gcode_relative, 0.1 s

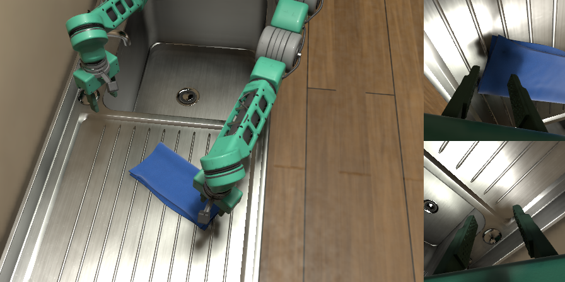R 488 -169 126, 9 -2 -100, 97 -24 9, 59. L 629 213 53, -3 -12 -99, -26 -96 12, 46. Base. Camera 1040 411 1113, -47 -22 -85, -39 92 -2

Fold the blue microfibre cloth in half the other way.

T2 G91 G1 X-2.3 Y-0.1 Z-9.9
